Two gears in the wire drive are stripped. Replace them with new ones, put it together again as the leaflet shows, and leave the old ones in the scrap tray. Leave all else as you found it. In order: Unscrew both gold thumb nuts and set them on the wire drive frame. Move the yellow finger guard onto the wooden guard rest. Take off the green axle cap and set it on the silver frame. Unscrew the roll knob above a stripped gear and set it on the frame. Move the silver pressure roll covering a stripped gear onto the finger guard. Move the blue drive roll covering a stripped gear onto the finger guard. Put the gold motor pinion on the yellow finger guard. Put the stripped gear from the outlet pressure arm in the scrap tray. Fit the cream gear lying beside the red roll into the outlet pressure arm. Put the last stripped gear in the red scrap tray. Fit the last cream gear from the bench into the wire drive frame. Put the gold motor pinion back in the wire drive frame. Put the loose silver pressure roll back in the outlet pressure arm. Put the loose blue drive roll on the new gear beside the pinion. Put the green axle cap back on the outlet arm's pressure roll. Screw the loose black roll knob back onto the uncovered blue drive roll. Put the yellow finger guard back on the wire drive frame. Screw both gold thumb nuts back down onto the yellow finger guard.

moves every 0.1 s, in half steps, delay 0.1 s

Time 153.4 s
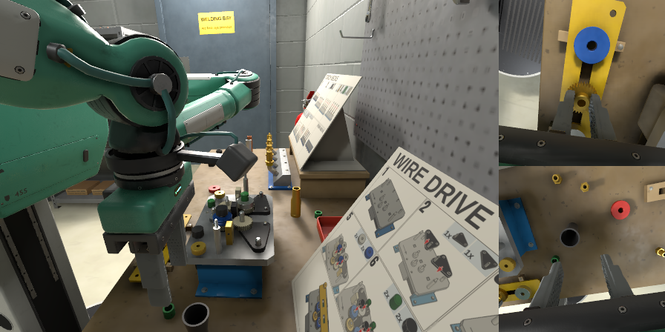C521 R473559307499600501493501400048e408472248 L447588372499600499600501492020e493515450

L506470501
L525448499
L547436497
L563426496
L570428496
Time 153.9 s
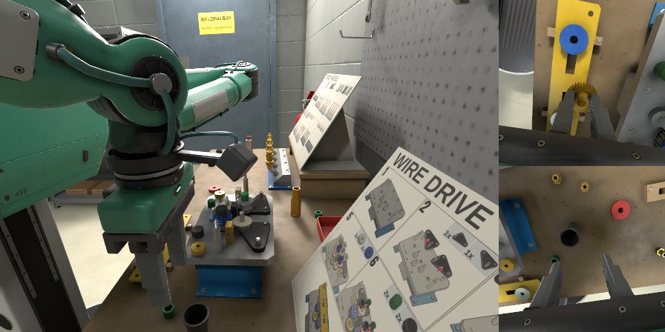C521 R472559307499600501493501400048e408472248 L454577371499600499600501492020e493510453

L574432496
L574440496e493466521
L567458496
L558478496
L537500499
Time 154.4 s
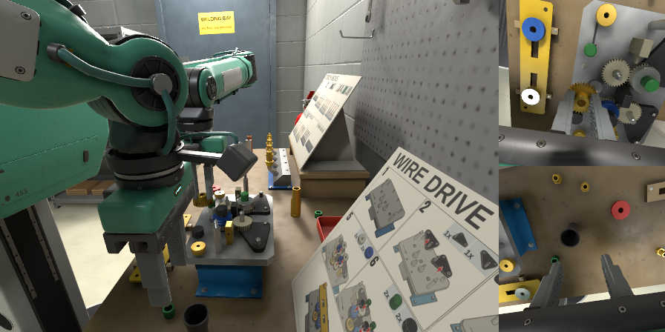C521 R472559307499600501493501400048e408472248 L473563370499600499600501492020e491501460

L516512499
L502512501
L499506502
hold
hold
